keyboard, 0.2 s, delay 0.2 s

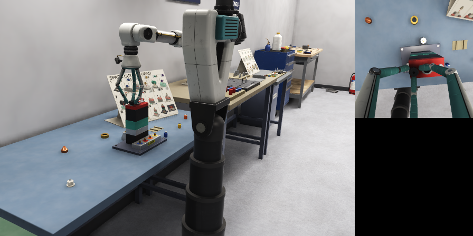R -192 333 1342, 0 100 0, 90 0 43, 27, tips 0 -20 200, 18 11 199, -17 10 200. Base. Camera 548, 1 29 96, 100 -3 0

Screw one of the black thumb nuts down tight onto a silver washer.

> x8 thumb 0 -1 0 index -3 -2 1 middle -3 2 0
